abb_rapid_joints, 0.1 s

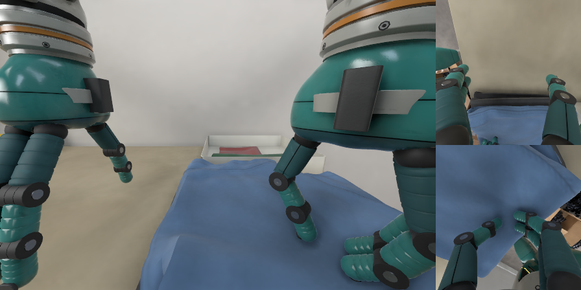R joints 136 58 -105 144 92 -62 -116, 301 -100 56, 0 0 -100, -70 -71 0, 19, tips 0 -19 145, 12 17 146, -12 18 147. L joints 127 72 -98 140 94 -70 -87, 345 150 63, 0 0 -100, 100 0 0, 126, tips 0 75 145, 12 -74 147, -12 -74 146. Torso joints 378. Base. Head 0 14. Camera 188 0 171, 97 0 -25, 0 -100 0
T_ROB_R: MoveAbsJ [136.2,58.2,-105.3,143.5,92.5,-62.2,-116.1], vmax, fine, tool0;
T_ROB_R: g_MoveTo 19.4;
T_ROB_R: Set_thumb [0.0,-19.0,145.0];
T_ROB_R: Set_index [11.5,17.4,146.5];
T_ROB_R: Set_middle [-11.5,17.7,146.6];
T_ROB_L: MoveAbsJ [126.8,71.7,-98.1,139.7,94.1,-70.4,-87.4], vmax, fine, tool0;
T_ROB_L: g_MoveTo 126.1;
T_ROB_L: Set_thumb [0.0,75.1,145.4];
T_ROB_L: Set_index [11.5,-74.2,146.6];
T_ROB_L: Set_middle [-11.5,-74.4,146.4];
Set_torso [377.6];
Set_base [0.0,0.0,0.0];
Set_head [0.1,14.3];

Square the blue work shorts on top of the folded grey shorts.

T_ROB_R: MoveAbsJ [135.9,57.3,-105.4,143.1,92.1,-62.3,-115.5], vmax, fine, tool0;
T_ROB_R: g_MoveTo 24.1;
T_ROB_R: Set_thumb [0.0,-18.0,146.0];
T_ROB_R: Set_index [11.5,22.9,148.3];
T_ROB_R: Set_middle [-11.5,21.8,148.0];
T_ROB_L: Set_thumb [0.0,74.7,145.7];
T_ROB_L: Set_index [11.5,-73.7,146.3];
T_ROB_L: Set_middle [-11.5,-74.4,146.5];
Set_base [0.0,0.2,0.0];
